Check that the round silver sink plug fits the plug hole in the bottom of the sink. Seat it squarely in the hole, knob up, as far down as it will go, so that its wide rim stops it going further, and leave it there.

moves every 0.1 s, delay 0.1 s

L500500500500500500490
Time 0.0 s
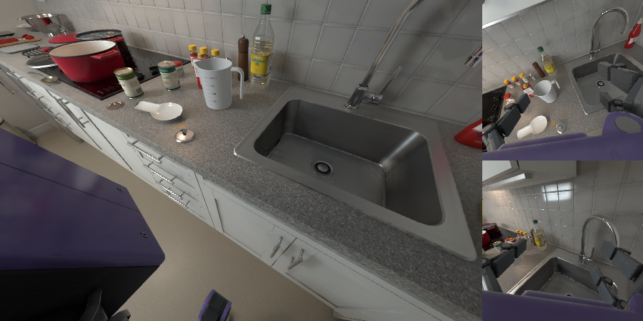C549 R587495319493519598596530501128e621560239 L478480333552553567577505436128e393510311 E532549

L499505501499499500500
L496512503498498501481
L493523507496497502500
L490534510495497502477
L488541512495496502500
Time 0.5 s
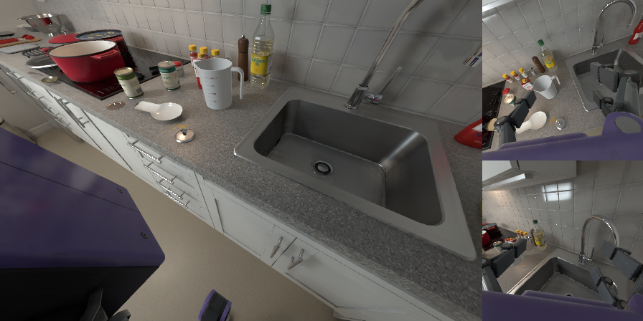C549 R587495319493519598596530501128e621560239 L476488335549556566579504439106e393514312 E532549

L487544513494495503488
L488546512493495504500e494532499
L488546512493495504487e486528489
L487546511493495504500e483522482
L487546511492495504488e479520478
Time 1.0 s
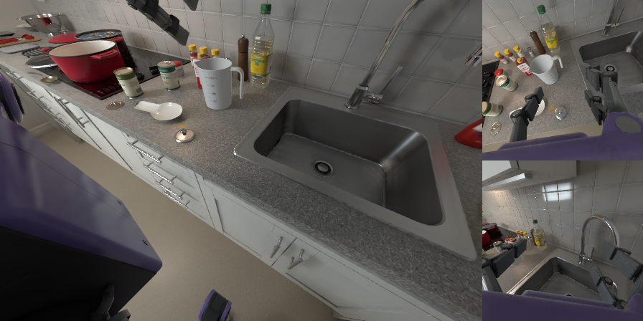C549 R587495319493519598596530501128e621560239 L469513342540567563584502445079e390534313 E532549

L488546511492494503500e481518478
L488546510493494503488e485515479
L489546510493495504500e487516482
L489546509493495503500e492517485
L490546509493495503500
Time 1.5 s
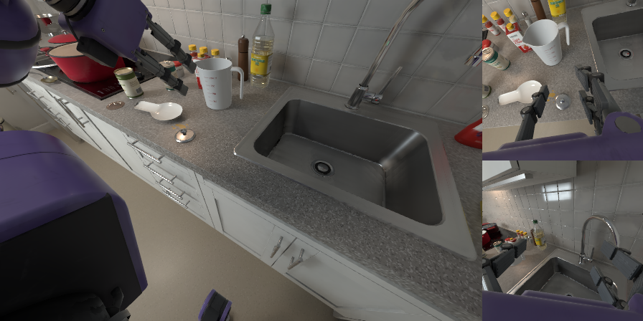C549 R587495319493519598596530501128e621560239 L462539348529577556589500454060e381544302 E532549

L491546508494495503500
L492543506495496503500
L494539505495496502500
L496531504496497502500
L497522502497498502500
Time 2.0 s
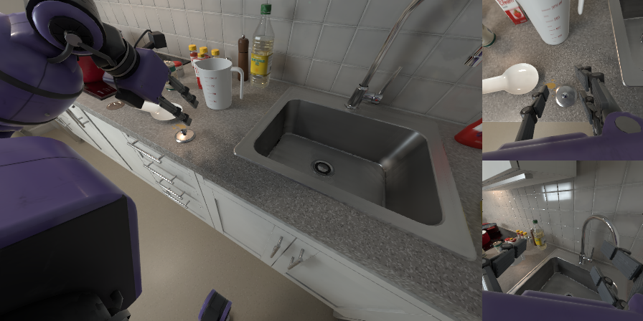C549 R587495319493519598596530501128e621560239 L458561352521584550592500462060e378553295 E532549

L498513501498498501500
L499507500
L500503500
hold
hold
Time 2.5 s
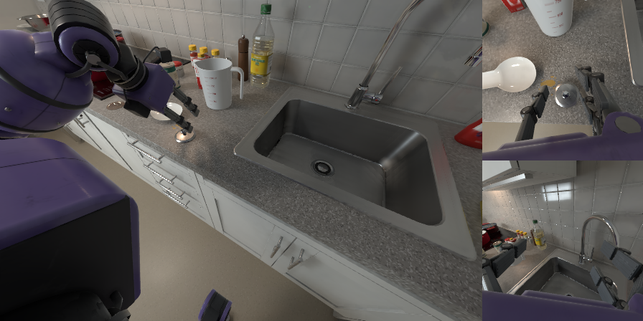C549 R587495319493519598596530501128e621560239 L457568352518586548593500464060e377554293 E532549

hold
L500502498
L500505497500500500490
L500510497
L500513498500500500478
L499513499
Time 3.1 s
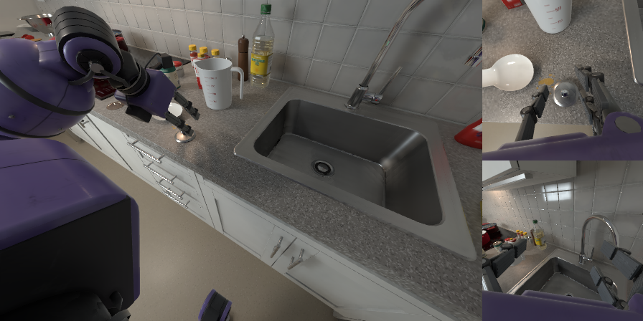C549 R587495319493519598596530501128e621560239 L457571352518586548593500464060e377556292 E532549

L500510500500500500472
L500506500
L500503500
hold
L499503500500500500483
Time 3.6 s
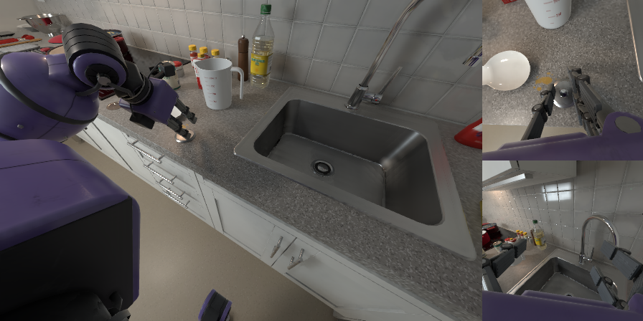C549 R587495319493519598596530501128e621560239 L457575351519586548593500464032e376558290 E532549

hold
L499502500
hold
hold
L500497500
L500491500
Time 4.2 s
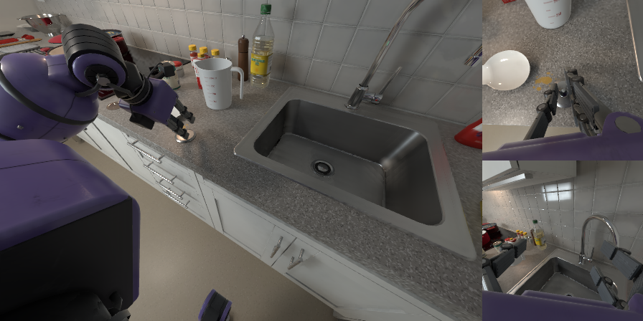C549 R587495319493519598596530501128e621560239 L457575351519586548593500464019e376558290 E532549

L501482500
L503475500
L506473500
L509475501
L511480501
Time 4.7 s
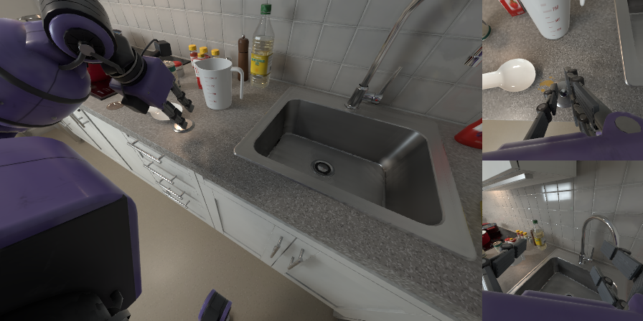C549 R587495319493519598596530501128e621560239 L459563351518586548593500464019e378552295 E532549

L511486501
L508492500
L504496500
hold
hold
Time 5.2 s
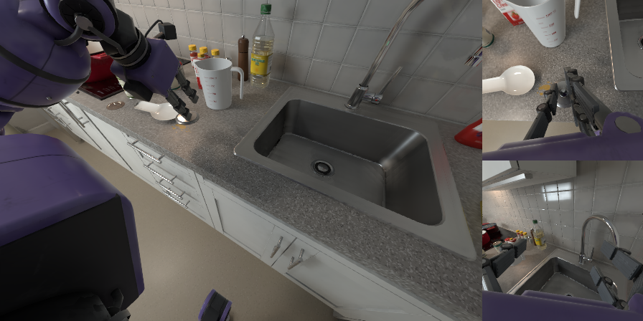C549 R587495319493519598596530501128e621560239 L463558351518586548593500464019e380545301 E532549

hold
E491496
E467486
E436473
E412463
E406461
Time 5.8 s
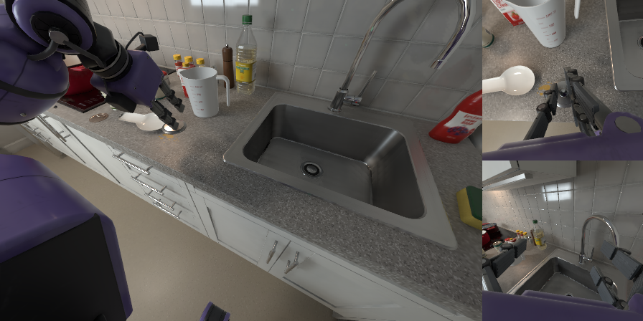C546 R576496328481519596595530513128e620561253 L449559345513586550597500475019e373546285 E525546

E422467
E452480
hold
hold
hold
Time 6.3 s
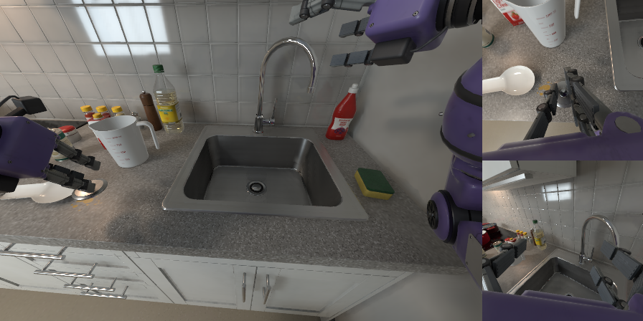C537 R537499346448519583584530546128e604564292 L412562317494586551599500512019e362549234 E504537

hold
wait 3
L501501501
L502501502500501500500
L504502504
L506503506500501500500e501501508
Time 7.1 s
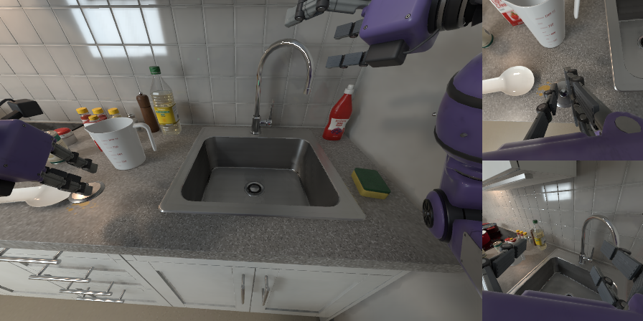C537 R535499347447519583583530547128e603564293 L411562316493586551599500513019e362549232 E503537

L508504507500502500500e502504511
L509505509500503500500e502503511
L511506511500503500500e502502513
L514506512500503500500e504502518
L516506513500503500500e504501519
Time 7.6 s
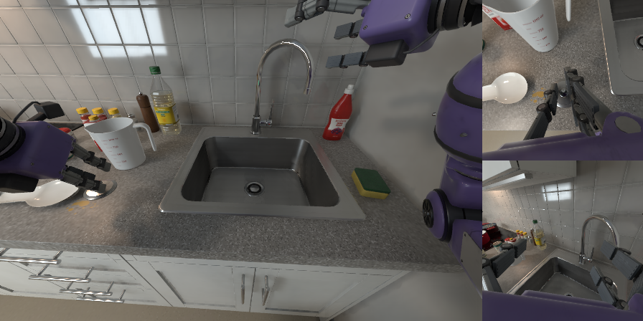C537 R535499347447519583583530547128e603564293 L415565321495586551600500509019e363549238 E503537

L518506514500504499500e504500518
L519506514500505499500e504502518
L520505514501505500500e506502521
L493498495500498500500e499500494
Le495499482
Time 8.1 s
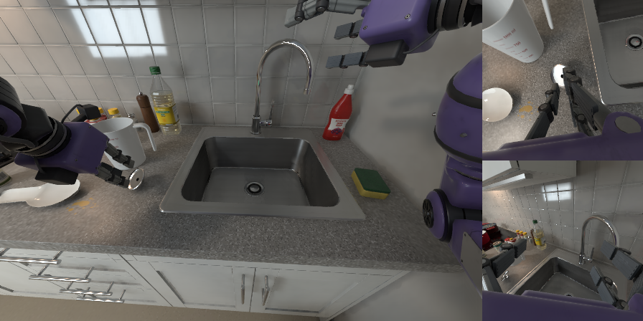C537 R535499347447519583583529547128e603564293 L425568329499586551600501501015e365548249 E503537

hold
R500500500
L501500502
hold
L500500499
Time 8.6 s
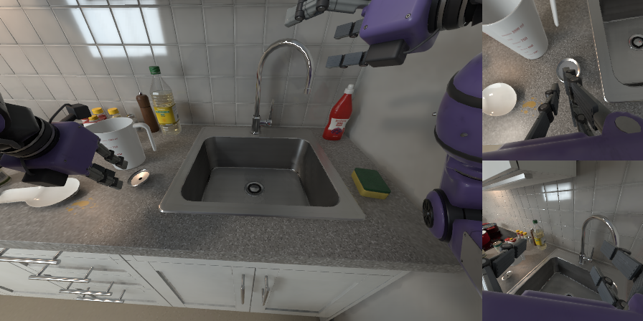C537 R535499347447519583583530547128e603564293 L421567326497586551600500505015e364548245 E503537

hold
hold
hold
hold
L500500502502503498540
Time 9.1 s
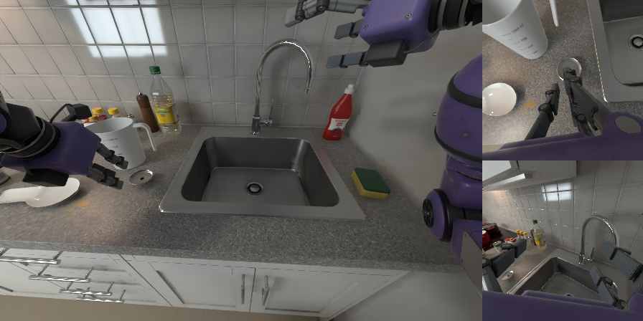C537 R535499347447519583583530547128e603564293 L422567326497586551600500505015e364548245 E503537

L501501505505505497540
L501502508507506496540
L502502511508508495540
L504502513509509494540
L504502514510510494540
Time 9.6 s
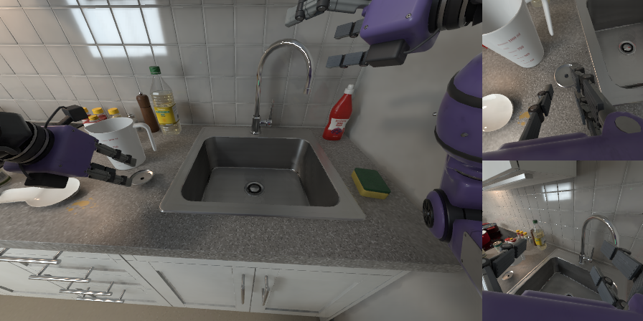C537 R535499347447519583583530547128e603564293 L422568329508581558600494495051e365559241 E503537

L503503514511510493540
L503504513511511493500
L503506512511511493500
L503508510511510493500
L502510508511510493500
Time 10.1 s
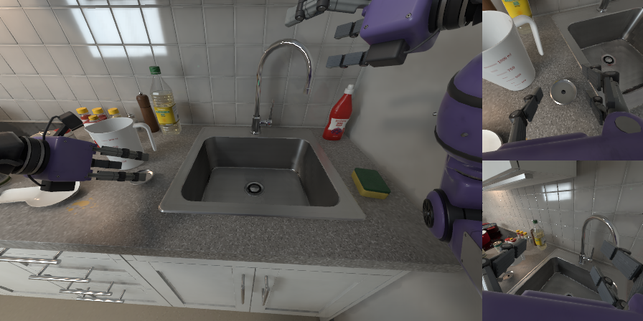C537 R535499347447519583583530547128e603564293 L424570337531565569595485472093e370578235 E503537

L501511507511510494500
L501512505510509494500
L502512503509508494500
L501511502507507495500
L501511501506505497500
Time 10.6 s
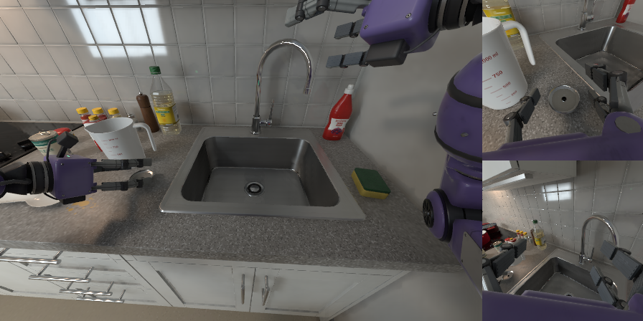C537 R535499347447519583583530547128e603564293 L425575340549548573587481454095e379594227 E503537

L501509500503503498500
L500506500
L500504500
hold
hold
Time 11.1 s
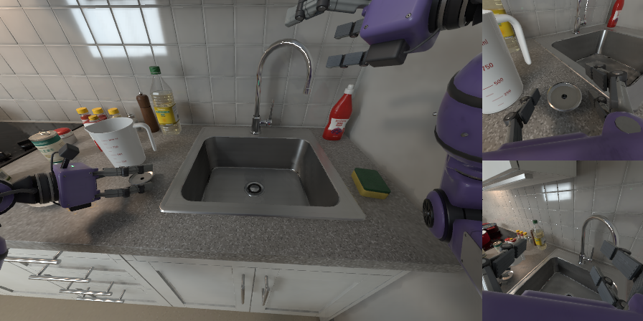C537 R535499347447519583583530547128e603564293 L425580341556541572582481447095e382599225 E503537

hold
hold
L500500500500500500464
hold
hold
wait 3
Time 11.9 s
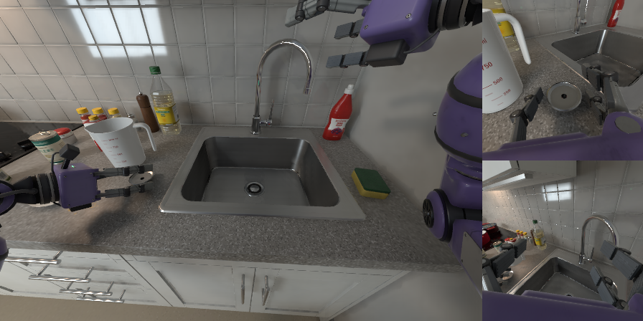C537 R535499347447519583583530547128e603564293 L425580340556541572583481447074e382599224 E503537

hold
hold
L500498500
L500496500500500501504
L500491499498500502500
L501486498496500503500
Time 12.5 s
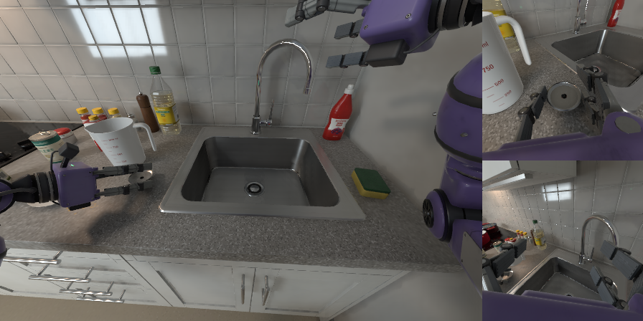C537 R535499347447519583583530547128e603564293 L425579340555542572583481447066e382599225 E503537

L501485495495500504500
L501486492495500503500
L502490492497500502500
L501495495
L500498498
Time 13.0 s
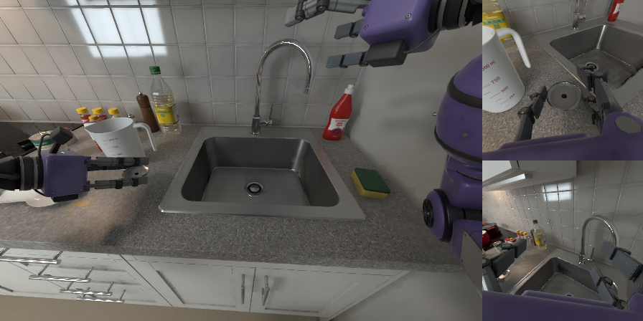C537 R535499347447519583583530547128e603564293 L426572337553550569584482449066e376590228 E503537

hold
hold
hold
L500500500494495494500
L500500500488489486500
L500499500483484478500e503505503
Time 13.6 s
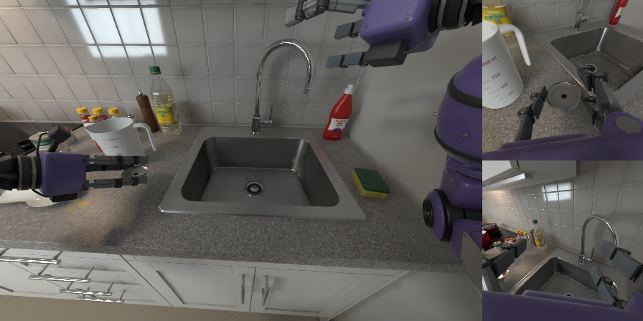C537 R535499347447519583583530547128e603564293 L426572337553550568585473455066e375590228 E503537

L500499500478479471500
L500500500474475466500
L500500500472474464500
L500500500472474464500
L500500500472474464500
